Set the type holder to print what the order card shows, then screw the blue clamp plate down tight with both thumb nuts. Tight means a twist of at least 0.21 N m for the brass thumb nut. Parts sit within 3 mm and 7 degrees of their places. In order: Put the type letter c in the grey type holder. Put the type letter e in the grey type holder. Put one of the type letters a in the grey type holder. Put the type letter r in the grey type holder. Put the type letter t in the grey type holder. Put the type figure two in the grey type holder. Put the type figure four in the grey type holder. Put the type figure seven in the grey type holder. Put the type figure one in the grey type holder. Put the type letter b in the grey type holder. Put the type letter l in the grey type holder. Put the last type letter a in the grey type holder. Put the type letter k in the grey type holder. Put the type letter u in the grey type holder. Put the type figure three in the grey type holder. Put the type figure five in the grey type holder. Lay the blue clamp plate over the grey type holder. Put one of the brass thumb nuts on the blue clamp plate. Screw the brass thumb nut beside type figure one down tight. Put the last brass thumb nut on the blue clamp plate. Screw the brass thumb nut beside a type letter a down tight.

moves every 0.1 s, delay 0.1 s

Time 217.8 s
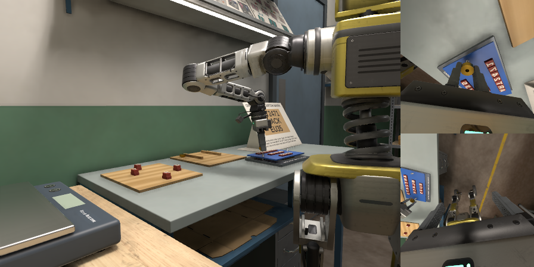C505 R670467484500600500592500462110e718441439 L564543509514599499507500600027e494472479

hold
hold
L500502500
L500504500500500499500
L500506500
L500507500
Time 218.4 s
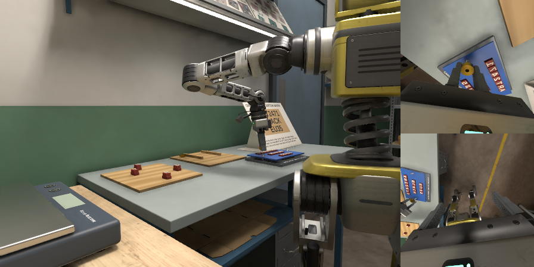C505 R670467484500600500592500462110e718441439 L564544509514599499507500600027e494472478

L500507500
L500507500
L500506500
L500507500
L500508500
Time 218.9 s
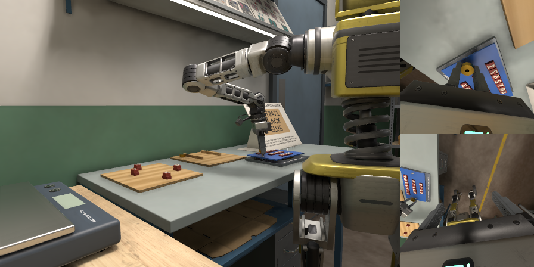C505 R670467483500600500592500462110e718441439 L564546509515599500507499600027e494473478

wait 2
L500503500
L500498500
L500493500
L500489499
L500492499
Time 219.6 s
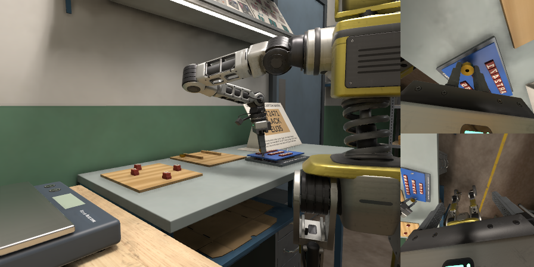C505 R670467484500600500592500462110e718441439 L564545510514599499507500600027e494472478

hold
hold
hold
L501501500
L502502500
L501505500
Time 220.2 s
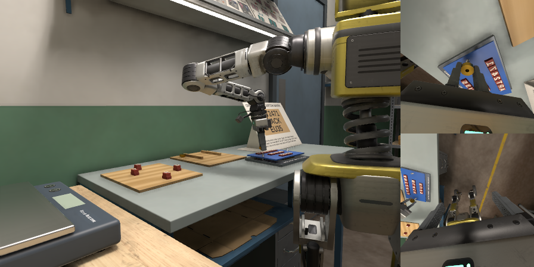C505 R670467484500600500592500462110e718441439 L564543509514599499507500600027e493472478

L500506500
L500504500
hold
hold
L500501500
L500503500
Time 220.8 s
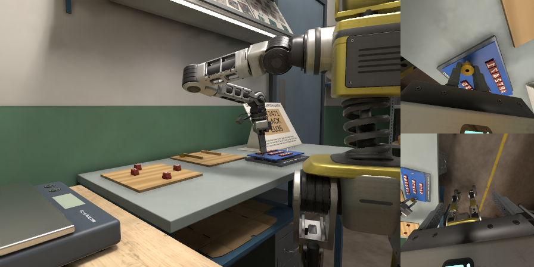C505 R670467484500600500592500462110e718441439 L564545509514599499507500600027e494473479

L500504500
L500504500
L500504500
L500505500
L500504500
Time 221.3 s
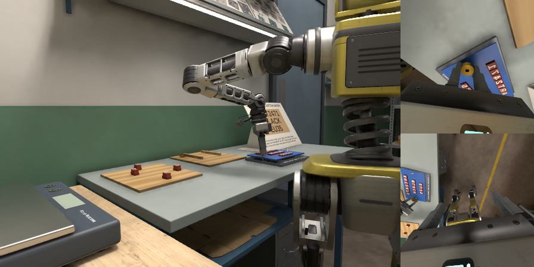C505 R670467484500600500592500462110e718441439 L564547509514599499507500600027e494473479

L500503500
hold
hold
hold
L500499500500500500515
L500499500500500500510
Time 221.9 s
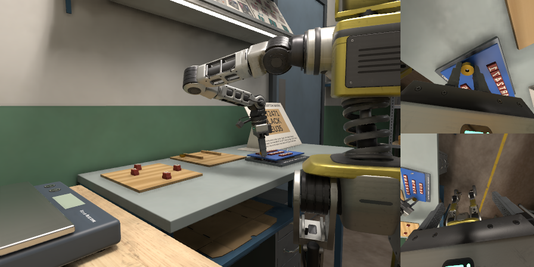C505 R670467484500600500592500462110e718441439 L564549509515599499507500600027e494474479

hold
L500500500
L499500500500500505500
L499500500500500512500
L499499500501500513500
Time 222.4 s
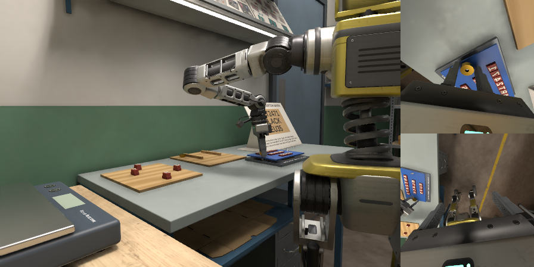C505 R670467484500600500592500462110e718441439 L564548509512599499507500600037e495475479

hold
L500500500500500502475
hold
hold
hold
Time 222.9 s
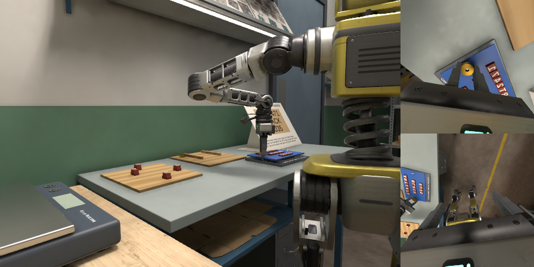C505 R670467484500600500592500462110e718441439 L564548509500600500507500600027e498479483

L500500500500505500500
L500500500500515500500
L500500500500528500500
L500500500500543500500
L500500500500553500500
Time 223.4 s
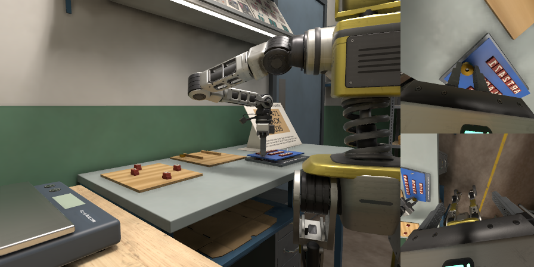C505 R670467484500600500592500462110e718441439 L564548509500600500537500593027e498479483

L500500500500557500500
L500500500500558500500
L500500500500558500500
L500500500500558500500e500495502
L500500500500559500500
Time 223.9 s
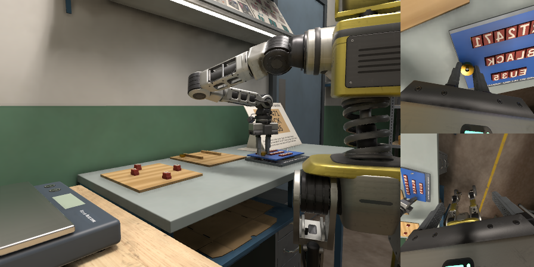C505 R670467484500600500592500462110e718441439 L564548509500600500599500511027e498479483

L500500500500559500500
L500500500500558500500
L500500500500558500500
L500500500500559500500
L500500500500559500500
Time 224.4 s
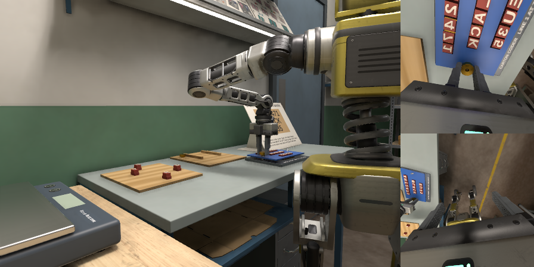C505 R670467484500600500592500462110e718441439 L564548509500600500554500416027e498477484

L500500500500559500500
L500500500500558500500
L500500500500558500500
L500500500500559500500
L500500500500559500500
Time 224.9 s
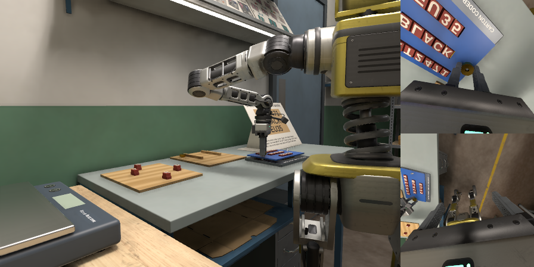C505 R670467484500600500592500462110e718441439 L564548509500600500449500414027e498477484

L500500500500558500500
L500500500500558500500
L500500500500559500500e502496503
L500500500500559500500
L500500500500557500500
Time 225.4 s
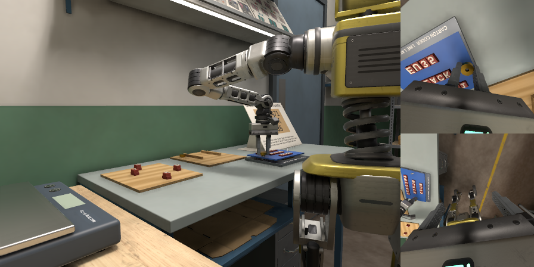C505 R670467484500600500592500462110e718441439 L564548509500600500400500507027e498475484

L500500500500554500500
L500500500500545500500
L500500500500532500500
L500500500500519500500
hold
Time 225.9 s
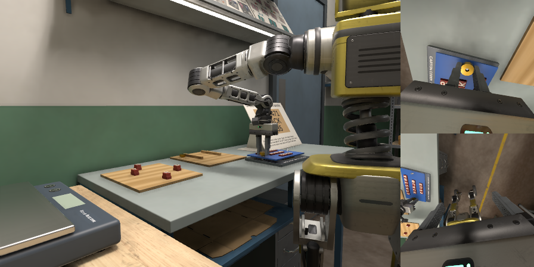C505 R670467484500600500592500462110e718441439 L564548509500600500436500577027e498475485

hold
L500500500500500500500
hold
L500500500500500500515
L500500500500500500510
hold
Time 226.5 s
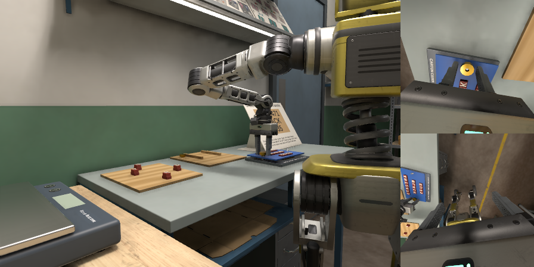C505 R670467484500600500592500462110e718441439 L564548509500600500439500579042e498475485

hold
L500500500500495500500
L500500500500486500500
L500500500500472500500
L500500500500458500500
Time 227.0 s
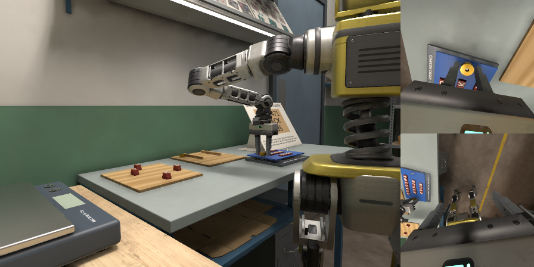C505 R670467484500600500592500462110e718441439 L564548509500600500427500569037e498475485

L500500500500448500500
L500500500500444500500
L500500500500442500500
L500500500500442500500
L500500500500442500500
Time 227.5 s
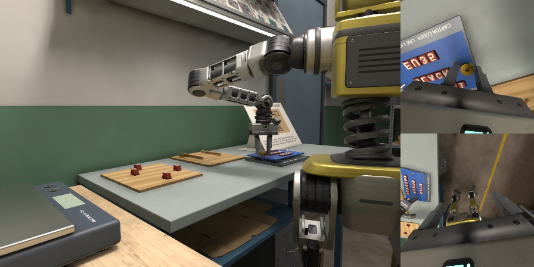C505 R670467484500600500592500462110e718441439 L564548509500600500403500475037e498476484

L500500501500442500500e500498501
L500500501500442500500
L500500500500442500500
L500500499500442500500
L500500500500442500500
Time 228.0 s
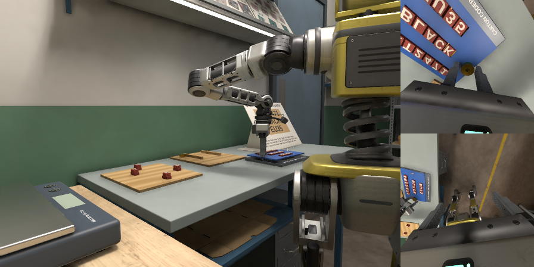C505 R670467484500600500592500462110e718441439 L564548509500600500478500403037e498476484

L500500500500443500500
L500500500500443500500
L500499500500442500500
L500500500500442500500
L500500500500442500500
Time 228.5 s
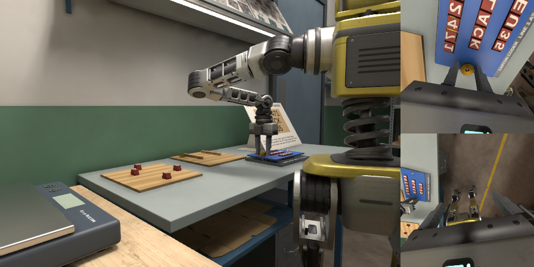C505 R670467484500600500592500462110e718441439 L564548509500600500576500435037e498477484

L500500500500442500500
L500500500500442500500e501499501
L500500500500442500500
L500499500500442500500
L500500500499442500500
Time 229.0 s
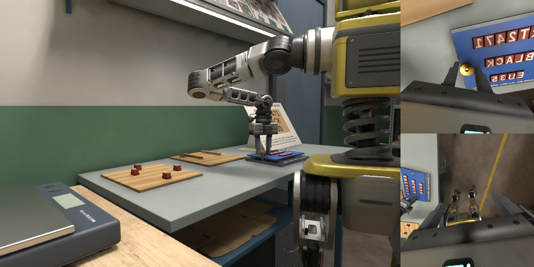C505 R670467484500600500592500462110e718441439 L564548509500600500592500538037e498478483

L500500500499444500500
L500500500500446501500
L500500500500455501500
L500500500500469500500
L500500500500482500475
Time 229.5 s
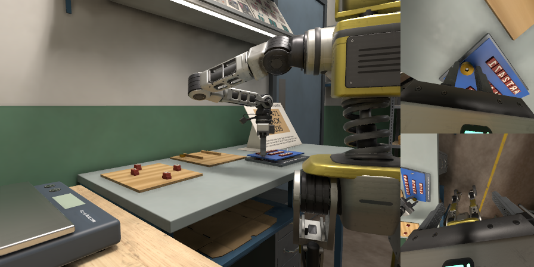C505 R670467484500600500592500462110e718441439 L564548509500600500523500597037e498479483

hold
hold
hold
L501500500500505500500
L501500500500514500500
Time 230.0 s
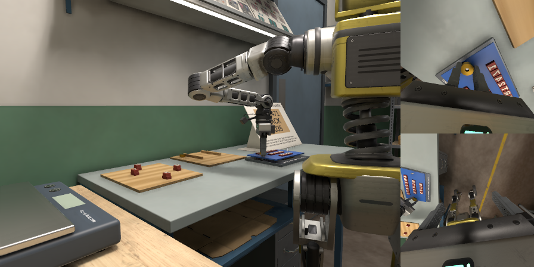C505 R670467484500600500592500462110e718441439 L564548509500600500513500599027e498479483

L501500500500528499500
L500500500500543499500
L501500500500553500500
L501500500500556500500
L501500500500557499500
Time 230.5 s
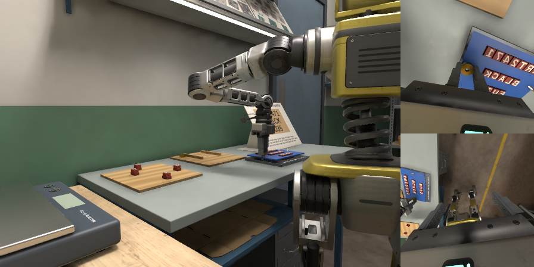C505 R670467484500600500592500462110e718441439 L564548509500600500575500566027e498479483

L500500500500558499500e501495502
L500500500500558499500
L500500500500558499500
L500500500500558499500
L500500500500558499500
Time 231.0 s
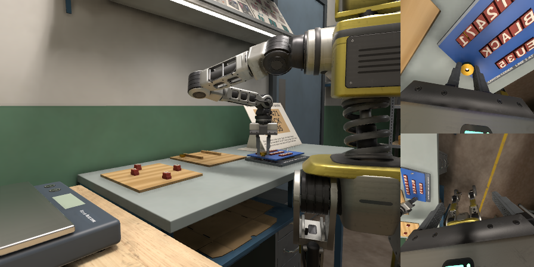C505 R670467484500600500592500462110e718441439 L564548509500600500593500464027e498478484

L500500500500558500500
L500500500500558500500
L500500500500558499500
L500500500500558500500
L500500500500558500500
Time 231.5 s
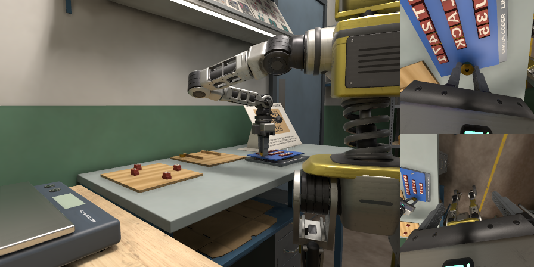C505 R670467484500600500592500462110e718441439 L564548509500600500510500401027e498477484

L500500500500558500500
L500500501500558500500e501497502
L500500501500558500500
L500500501500558500500
L500500501500558500500
